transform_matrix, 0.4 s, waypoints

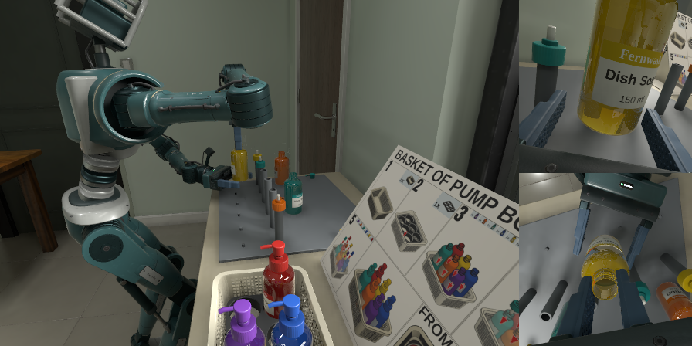R 336 -221 1014, 0 0 -100, 50 87 0, 23. L 339 -227 895, 51 -86 0, -86 -51 0, 80. Base. Camera -114 -1010 1241, 52 78 -34, 82 -57 -4
right matrix: -0.868 0.497 -0.004 0.336 0.497 0.868 0.000 -0.221 0.004 -0.002 -1.000 1.014; gripper: 0.023
left matrix: 0.002 -0.858 0.513 0.339 -0.002 -0.513 -0.858 -0.227 1.000 0.001 -0.003 0.895; gripper: 0.080
base: 0.000 0.000 0.000

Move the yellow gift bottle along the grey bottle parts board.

right matrix: -0.904 0.427 -0.003 0.334 0.427 0.904 0.000 -0.220 0.003 -0.001 -1.000 0.964; gripper: 0.000
left matrix: 0.002 -0.858 0.513 0.339 -0.001 -0.513 -0.858 -0.227 1.000 0.001 -0.002 0.895
